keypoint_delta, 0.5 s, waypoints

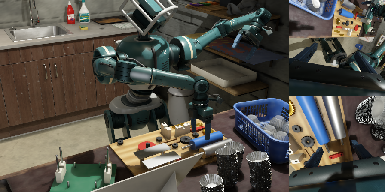R 234 733 1234, 6 99 -11, 44 -12 -89, 85. L 478 505 1625, -51 79 -35, -72 -61 -32, 110. Base. Camera 851, 0 42 91, 100 0 0

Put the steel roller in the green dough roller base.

R574537523499501493507497499 L500500499498500502499500500 B500500500
